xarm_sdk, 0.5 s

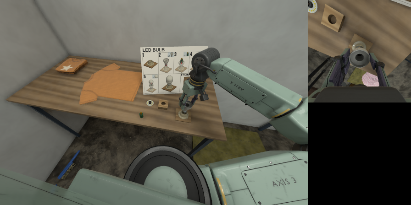R 601 -77 110, 0 0 -100, 50 -86 0, 52. Base. Camera 230 17 542, 61 14 -78, 23 -97 0
arm.set_servo_cartesian([601.2, -77.4, 109.6, -179.9, 0.0, 30.3])
arm.set_gripper_position(369)
base.move(0.0, 0.0, 0.0)

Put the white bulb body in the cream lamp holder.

arm.set_servo_cartesian([599.9, -77.0, 106.3, -180.0, 0.1, 30.2])
arm.set_gripper_position(304)
